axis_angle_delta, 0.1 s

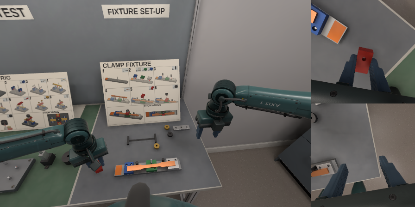R 415 -249 145, 0 -1 -100, -1 -100 1, 60. L 376 194 66, 0 0 -100, -36 93 0, 25. Base. Head -6 40. Camera 114 -9 582, 76 -8 -64, -10 -99 0

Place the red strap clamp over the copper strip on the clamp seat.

right position: 0.0 0.0 0.0
left position: -0.1 -2.6 0.5; rotation: 0.00 0.00 1.00 20.3; gripper: 0.0
